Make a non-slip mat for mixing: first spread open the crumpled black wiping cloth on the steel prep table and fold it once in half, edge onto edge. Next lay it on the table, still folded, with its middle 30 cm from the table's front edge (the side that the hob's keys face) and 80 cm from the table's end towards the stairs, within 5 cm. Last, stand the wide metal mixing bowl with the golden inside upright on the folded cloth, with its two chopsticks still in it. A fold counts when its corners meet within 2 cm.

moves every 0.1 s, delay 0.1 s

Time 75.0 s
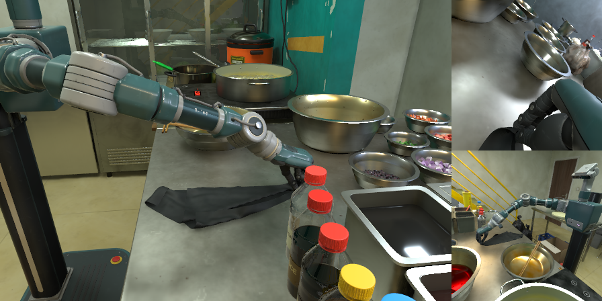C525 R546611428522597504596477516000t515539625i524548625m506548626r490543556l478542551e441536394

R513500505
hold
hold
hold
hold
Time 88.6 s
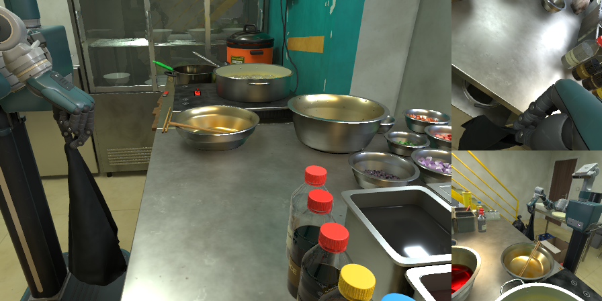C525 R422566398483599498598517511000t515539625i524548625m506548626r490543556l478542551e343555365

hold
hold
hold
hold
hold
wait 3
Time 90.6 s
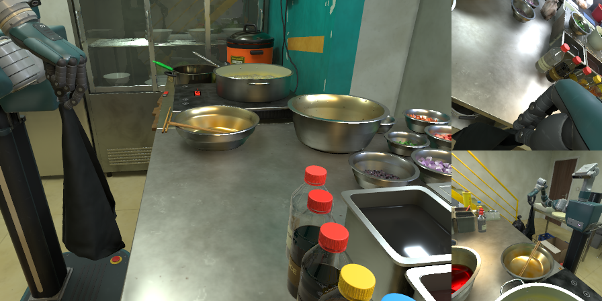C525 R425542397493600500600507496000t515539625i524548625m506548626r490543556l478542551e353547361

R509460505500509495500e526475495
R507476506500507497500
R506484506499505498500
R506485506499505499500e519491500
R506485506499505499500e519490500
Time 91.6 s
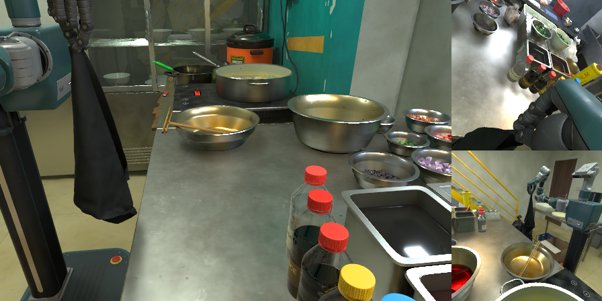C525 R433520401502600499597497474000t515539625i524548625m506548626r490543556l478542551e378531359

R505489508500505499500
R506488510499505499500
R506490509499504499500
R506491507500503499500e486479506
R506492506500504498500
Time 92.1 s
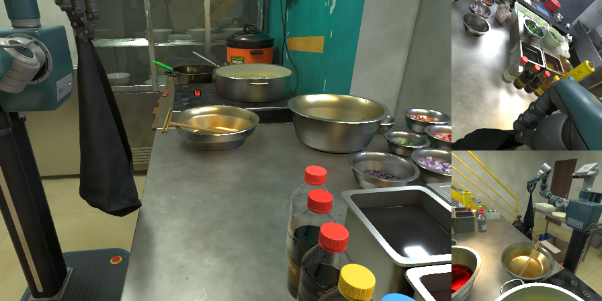C525 R436515404504600498594496467000t515539625i524548625m506548626r490543556l478542551e367516361

R505492507500504498500
R506492508500504499500
R514486516500509498500
R524481527500516497500
R530483535500518499500
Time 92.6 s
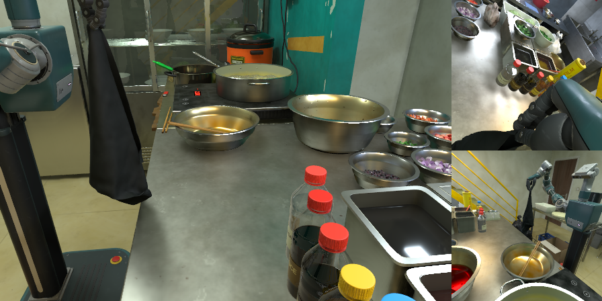C525 R441510408506600497590493457000t515539625i524548625m506548626r490543556l478542551e362502367

R531489536501518500500e521443540
R530496533502517501500e529457536
R529500532503517501500e537467532
R528502533502516501500e544475530
R528502535502516501500e548482529
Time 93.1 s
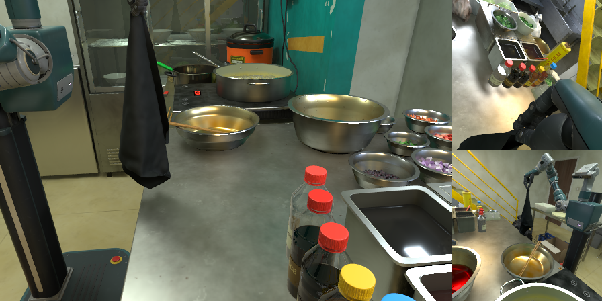C525 R456506426504600497572495431000t515539625i524548625m506548626r490543556l478542551e372473387

R528502535502516501500e549488530
R528502534502516502500e550493530
R527502534502516502500e559505524
R526502533502515501500e568521516
R517502521502510501500e551522508
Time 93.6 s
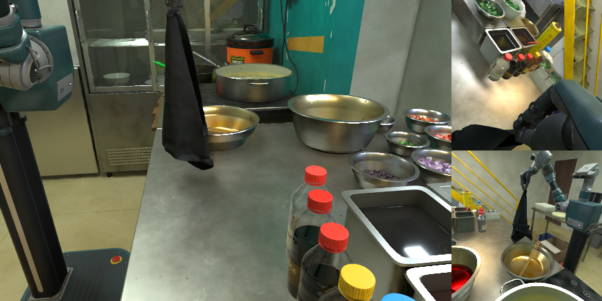C525 R471508443500600499550499414000t515539625i524548625m506548626r490543556l478542551e399467403

R506501508501505500500e523512502
R497498501500501499500
hold
hold
hold
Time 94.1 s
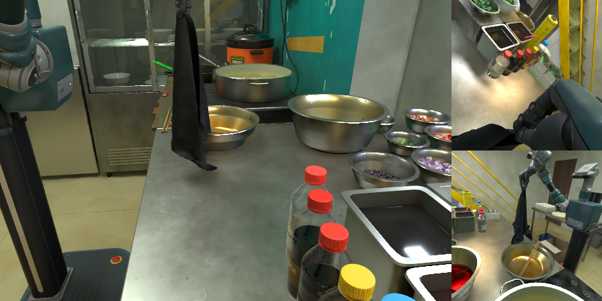C525 R474508446500600500545500410000t515539625i524548625m506548626r490543556l478542551e412473405

hold
R499500502
hold
hold
hold
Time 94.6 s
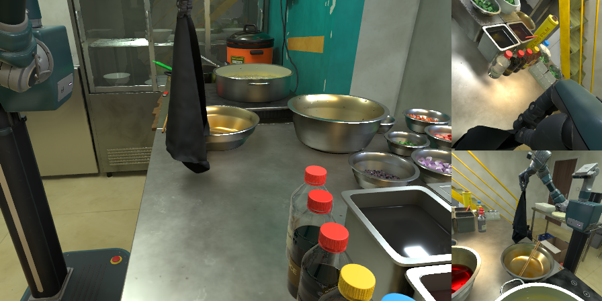C525 R474508447500600500545500411000t515539625i524548625m506548626r490543556l478542551e412473405

hold
hold
hold
hold
hold
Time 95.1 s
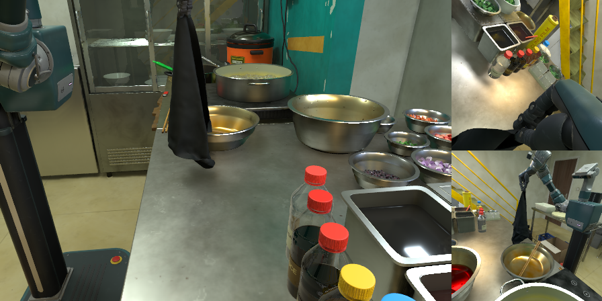C525 R475508447500600500545500411000t515539625i524548625m506548626r490543556l478542551e412473405

hold
hold
hold
hold
hold
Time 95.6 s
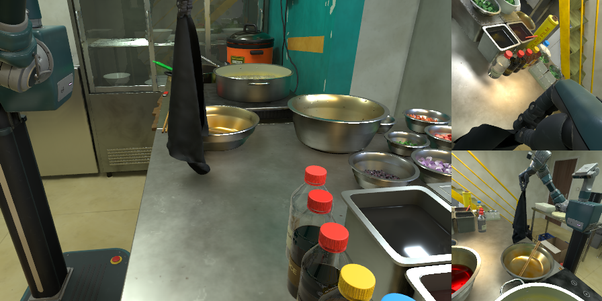C525 R475508447500600500545500411000t515539625i524548625m506548626r490543556l478542551e412473405

hold
hold
hold
hold
hold
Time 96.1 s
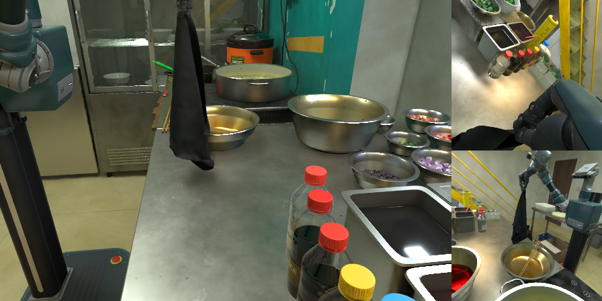C525 R475508447500600500545500411000t515539625i524548625m506548626r490543556l478542551e412473405

hold
hold
hold
hold
hold
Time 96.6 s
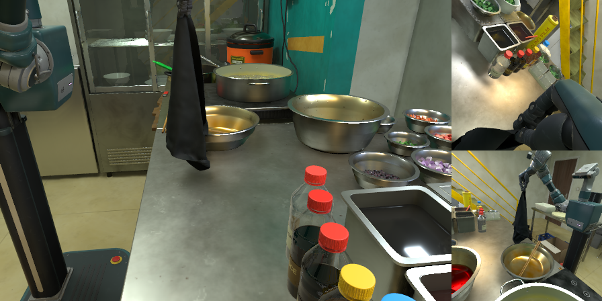C525 R475508447500600500545500411000t515539625i524548625m506548626r490543556l478542551e412473405

hold
hold
hold
hold
hold
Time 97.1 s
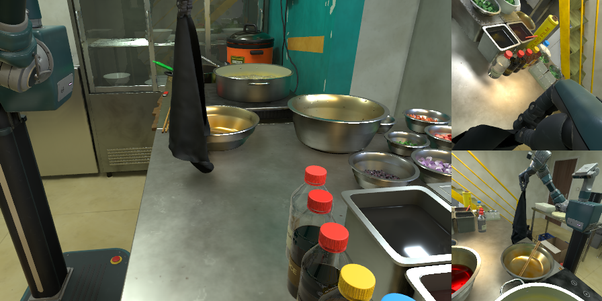C525 R475508447500600500545500411000t515539625i524548625m506548626r490543556l478542551e412473405

hold
hold
hold
hold
hold
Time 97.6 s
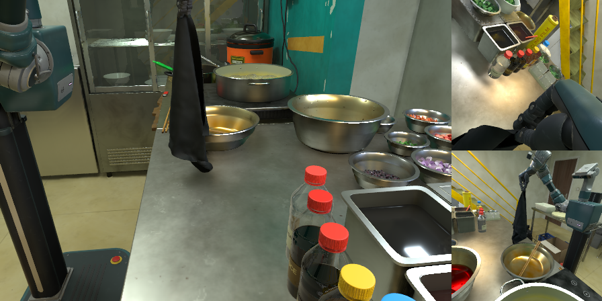C525 R475508447500600500545500411000t515539625i524548625m506548626r490543556l478542551e412473405

hold
hold
hold
hold
hold
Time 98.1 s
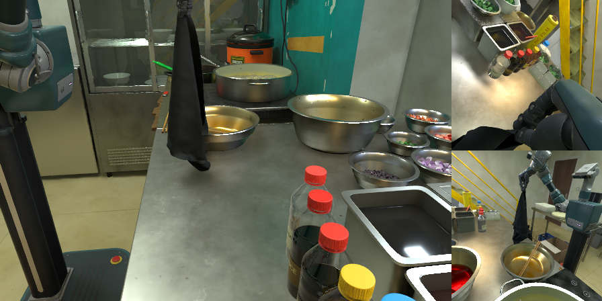C525 R475508447500600500545500411000t515539625i524548625m506548626r490543556l478542551e412473405

hold
hold
hold
hold
hold
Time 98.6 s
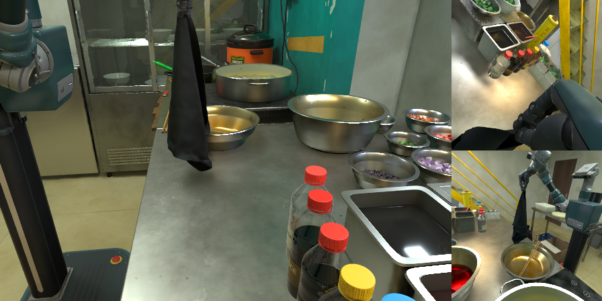C525 R475508447500600500545500411000t515539625i524548625m506548626r490543556l478542551e412473405

hold
hold
hold
hold
hold
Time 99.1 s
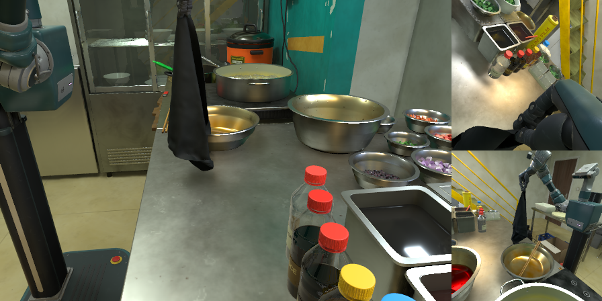C525 R475508447500600500545500411000t515539625i524548625m506548626r490543556l478542551e412473405

hold
hold
hold
hold
hold
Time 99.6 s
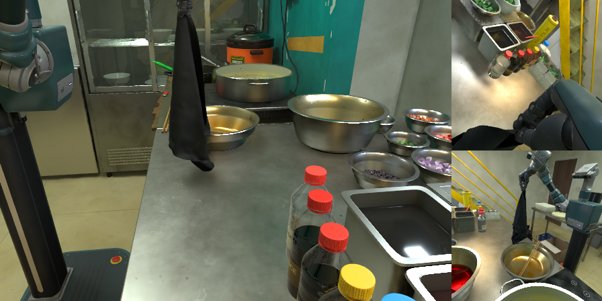C525 R475508447500600500545500411000t515539625i524548625m506548626r490543556l478542551e412473405

hold
hold
hold
hold
hold
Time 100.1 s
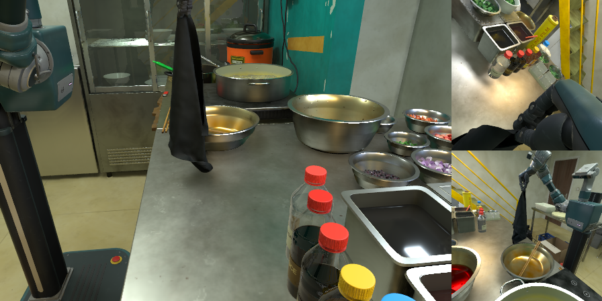C525 R475508447500600500545500411000t515539625i524548625m506548626r490543556l478542551e412473405

hold
hold
hold
R499515495
R500530488
R501539482e504519477
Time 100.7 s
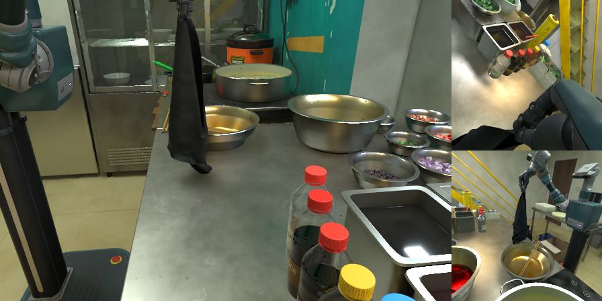C525 R474512446500600500545500411000t515539625i524548625m506548626r490543556l478542551e412473404

R501538481e504520477
R501539480e502521477
R501538477e500521477
R502538475
R502538473
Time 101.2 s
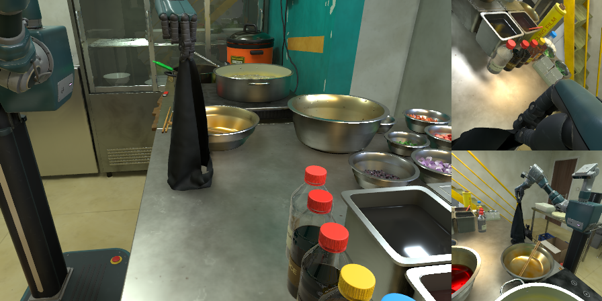C525 R476532434500600500545500411000t515539625i524548625m506548626r490543556l478542551e413483393

R502538472
R502538472
R503538470
R503538468e494530476
R503538466
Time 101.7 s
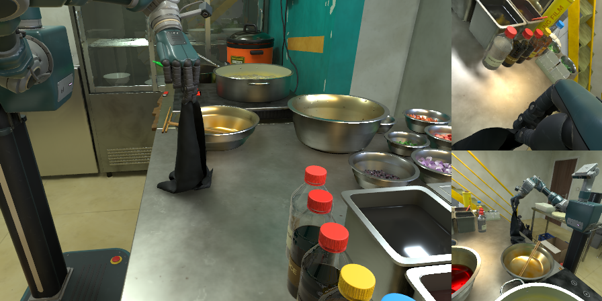C525 R478554417500600500545500411000t515539625i524548625m506548626r490543556l478542551e410498379

R503538466
R503537466
R503537466
R503536465
R503535464
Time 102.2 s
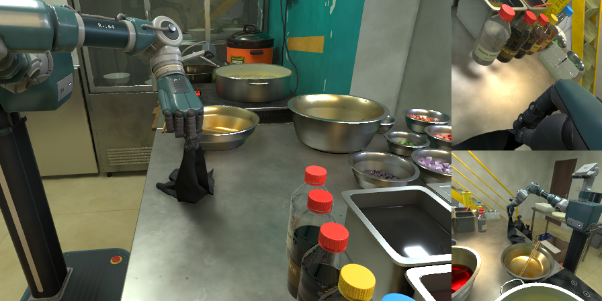C525 R480572401500600500545500411000t515539625i524548625m506548626r490543556l478542551e406509371

R503534463
R504534463
R504534462
R504534462
R503532462e490521493
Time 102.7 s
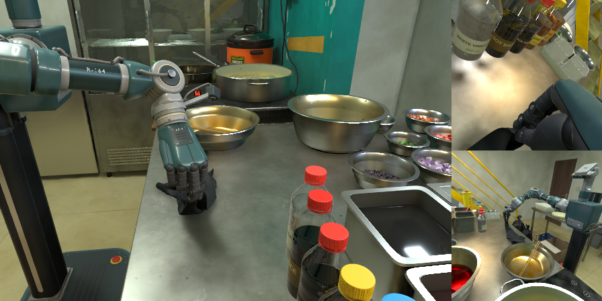C525 R482590381500600500545500411000t515539625i524548625m506548626r490543556l478542551e400521365

R503529463
R504527463
R504526463
R503526463
R503524465
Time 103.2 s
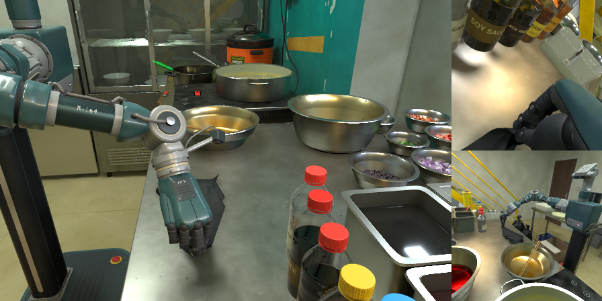C525 R485607360500600500545500411000t515539625i524548625m506548626r490543556l478542551e397528363

R501515477
R500505492
hold
hold
R499499501
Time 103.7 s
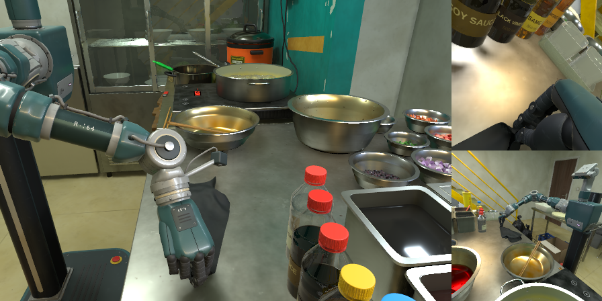C525 R485611354500600500545500411000t515539625i524548625m506548626r490543556l478542551e398529363

hold
R498498500
R498498500
hold
R499499500
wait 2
Rt505538479i494484492m498484488r500500501l500499501
Rt502516492i498501499m500501496r500498503l501498502
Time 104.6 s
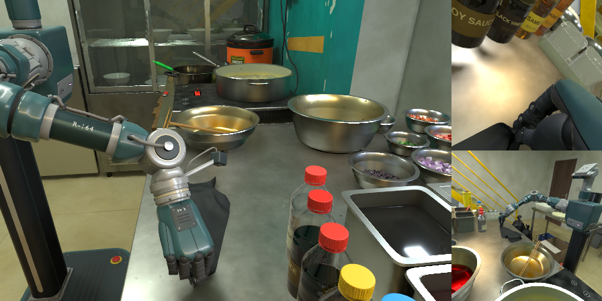C525 R485610353500600500545500411000t515539625i524549625m506548626r490543556l478542551e397529363

Rt500488499i501521502m500518501r500498506l500499505
Rt500477499i500526500m500526500r500498509l501498505
Rt499472500i499521499m500526499
Rt500484500i499512498m500514499l500500502
Rt500495501i499504500m500504500l500500502
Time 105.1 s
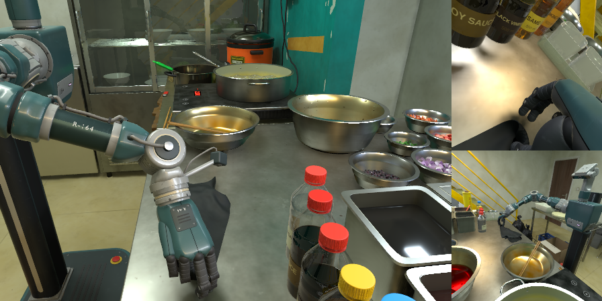C525 R485611353500600500545500411042t515518624i524574625m506576625r490540565l479539557e397529363

Rt500501501i500501500m500499501
R498488503l500500502
R498468506
R497456513500498500500
R497458521500494500500
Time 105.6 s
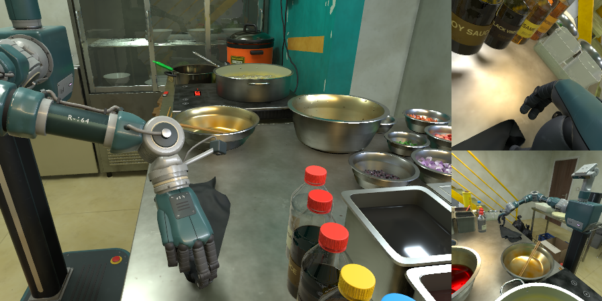C525 R485602355500600500545500411044t515517625i523576625m506576625r490540566l478540559e395529362

R497471528500490500500
R498482533500485500500
R497490537500482500500l501499500
R497494539500481500500
R497495540500481500500
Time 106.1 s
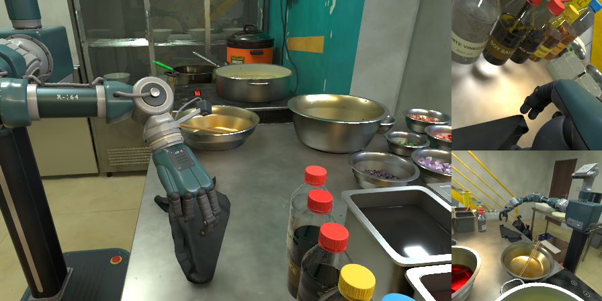C525 R484591370500600500564500423044t515517625i523576625m506576625r490540566l479539559e389533360

R497495541500481500500
R497495541500481500500
R497495540500482500500
R497495540500482500500
R497495540501481500500e504497501
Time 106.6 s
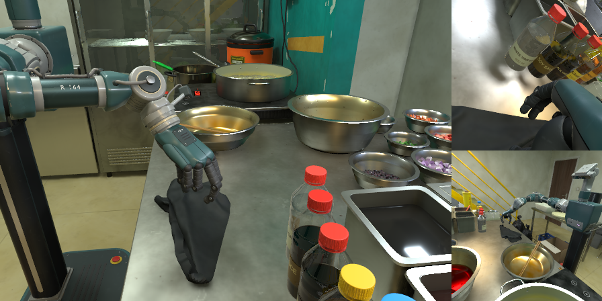C525 R483589390500600499586500448044t515517625i523576625m506576625r490540566l479539559e390532361

R497495540501481500500e506496502
R497495540500481500500e507493502
R497495541500481500500
R497495540500482500500
R497495540501482500500
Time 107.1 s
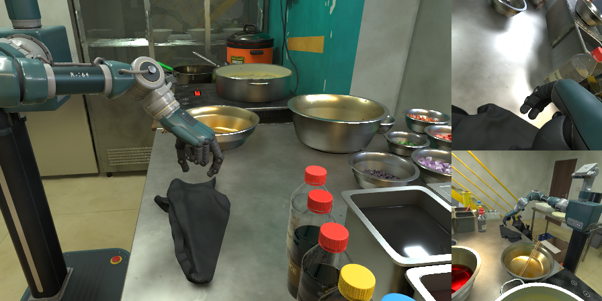C525 R482587411500600499598500480044t515517625i523576625m506576625r490540566l479539559e394527362

R497495540501481499500
R497496532501485499500
R498497517
R499499505500498500500
R499500500
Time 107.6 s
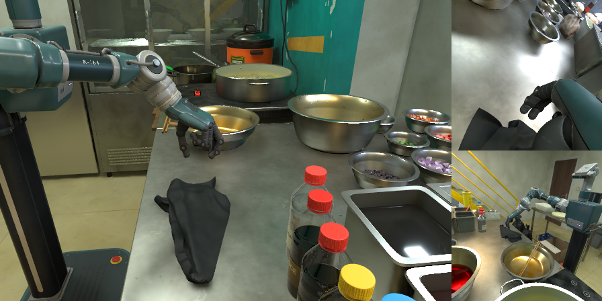C525 R482585425500600500600500503044t515517625i523576625m506576625r490540566l479539559e400520365

hold
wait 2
R499499499
R499499497500501500500
R499499495
R500499493499501500500e495500498
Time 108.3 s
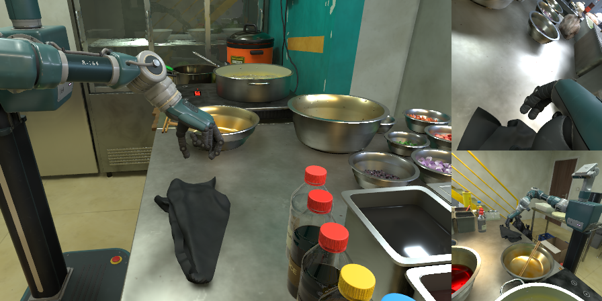C525 R482585424500600500600500502044t515517625i523576625m506576625r490540566l479539559e399521365

R500498490499501500500e494500498
R500498488499502500500e492500497
R499499486e490503496
R499499484500502500500e490503497
R499499483500502500500e488503496
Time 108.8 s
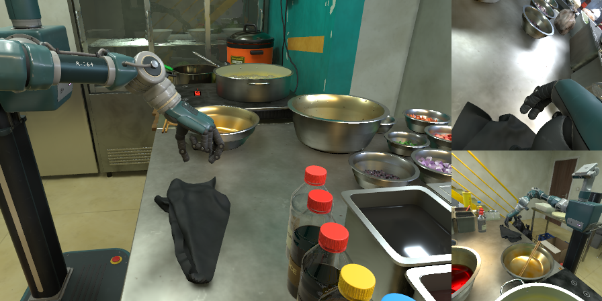C525 R482585418500600499600500500044t515517625i523576625m506576625r490540566l479539559e396521364

R499499482499502500500e489506496
R499500482499502500500e488507495
R499502482500502500500e489508496
R498503483501502500500e488509496
R498504484e487511495
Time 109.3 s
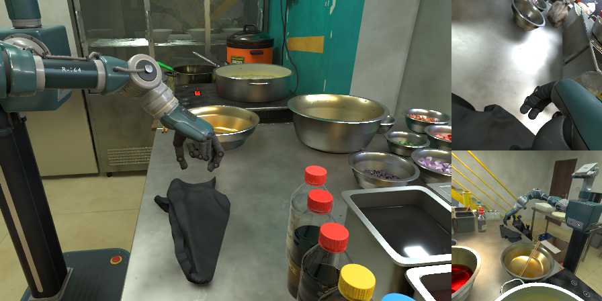C525 R482586408500600499600500496044t515517625i523576625m506576625r490540566l479539559e389524361

R498504486502501500500e489512496
R499506488502500501500e493514497
R500507490502499501500e493513497
R500508492502499501500e496516498
R501508495502498500500e496515498
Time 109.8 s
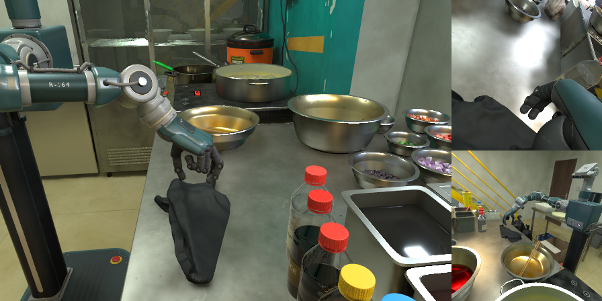C525 R481589401498600503600502496044t515517625i523576625m506576625r490540566l479539559e385530360

R502508499503497500500e500514499
R503509501503497500500e501513499
R505508503502496500500e503513500
R505509506502495500500e506514500
R506508509502494500500
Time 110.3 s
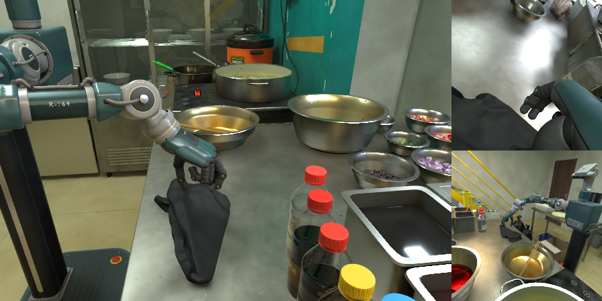C525 R483593400498600507600502501044t515517625i523576625m506576625r490540566l479539559e385537360

R507507511502494500500
R508505511501494500500e510513502
R508504512500493499500e512502502
R509502512499493499500e513495502
R509502513499493499500e513497502
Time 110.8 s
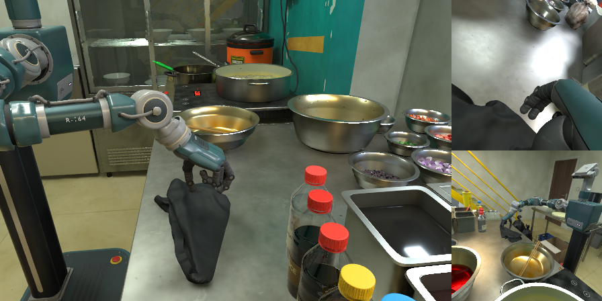C525 R487597405497600509599502512044t515517625i523576625m506576625r490540566l479539559e390543361

R509501513499493499500e512501503
R508500512499493498500e511502503
R507499511498493499500e511499503
R508497510498494499500e511498503
R508497508498495499500e511496503
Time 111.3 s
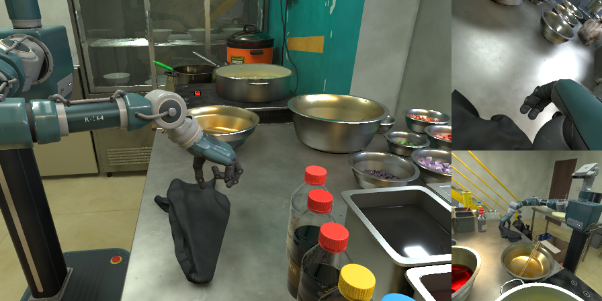C525 R492598411497600507597501524044t515517625i523576625m506576625r490540566l479539559e397543363

R507497508498495498500e510496503
R505496506497495498500e507495502
R504497505497496499500e507496502
R504497504498496499500e506496502
R504497504498497499500e506497502
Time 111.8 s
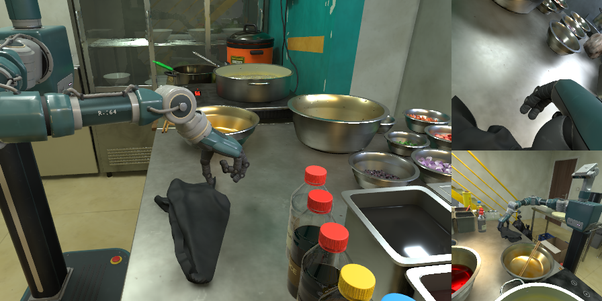C525 R496596414499600502594500533044t515517625i523576625m506576625r490540566l479539559e402541364

R503497503499498499500e505498502
R501497503499498499500e503498501
R500498502
hold
hold
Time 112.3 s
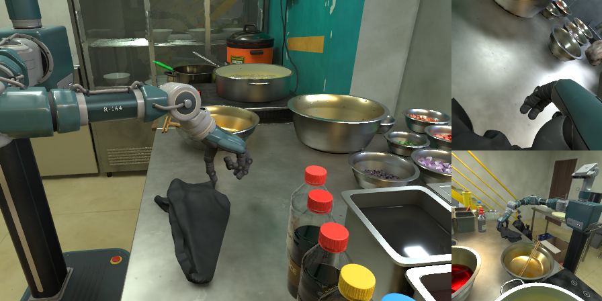C525 R498596415500600500593500537044t515517625i523576625m506576625r490540566l479539559e404540365

hold
R499507501t500503500i500498500m500497500
R499515500t500506499m500497499
R499521500499500500500t501518496i499492499m500491498r500501498l500501499
R500520500t500504500i500496500m500496500r500500501l500500501
R499520500t500500501i500496501m500497501r500500501l500500501
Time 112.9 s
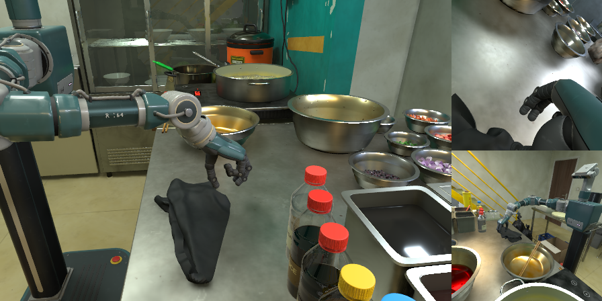C525 R498601414500600500593500537033t515525624i523573625m506572625r490540565l479539559e404541365

R499520500t500500501i500499500m500499500r499500500l500500501
R499520500t501512497i500494499m500494498r500500497l500500497
R499518501t500499500i500499500m500499500r499500500l500500499
R499512501m500501501r500500501l500500501
hold
